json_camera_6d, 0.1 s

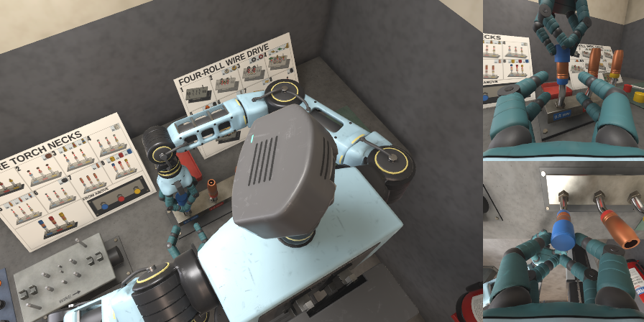R -155 112 970, 14 67 73, 87 -44 23, 25, tips 19 -21 130, 19 21 130, -19 -1 127, -19 -11 129. L -152 193 1000, -11 -95 30, 99 -11 4, 42, tips 19 29 131, 19 -30 132, -19 -29 131, -19 29 131. Base. Camera 1079, -2 -50 -86
{"right": {"position": [-0.155, 0.112, 0.970], "rotation": [-0.477, -0.598, 0.644, 0.867, -0.440, 0.234], "gripper": 0.025, "thumb": [0.019, -0.021, 0.130], "index": [0.019, 0.021, 0.130], "middle": [-0.019, -0.001, 0.127], "ring": [-0.019, -0.011, 0.129]}, "left": {"position": [-0.152, 0.193, 1.000], "rotation": [0.003, -0.301, -0.954, 0.994, -0.107, 0.037], "gripper": 0.042, "thumb": [0.019, 0.029, 0.131], "index": [0.019, -0.030, 0.132], "middle": [-0.019, -0.029, 0.131], "ring": [-0.019, 0.029, 0.131]}, "base": [0.000, 0.000, 0.000]}

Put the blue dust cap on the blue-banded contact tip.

{"right": {"position": [-0.155, 0.116, 0.978], "rotation": [-0.474, -0.593, 0.651, 0.867, -0.441, 0.230], "gripper": 0.011, "thumb": [0.019, 0.005, 0.118], "index": [0.019, -0.018, 0.108], "middle": [-0.019, -0.029, 0.104], "ring": [-0.019, 0.020, 0.108]}, "left": {"position": [-0.153, 0.192, 1.001], "rotation": [0.003, -0.302, -0.953, 0.994, -0.107, 0.037], "gripper": 0.042, "thumb": [0.019, 0.029, 0.131], "index": [0.019, -0.029, 0.131], "middle": [-0.019, -0.028, 0.131], "ring": [-0.019, 0.029, 0.131]}, "base": [0.000, 0.000, 0.000]}
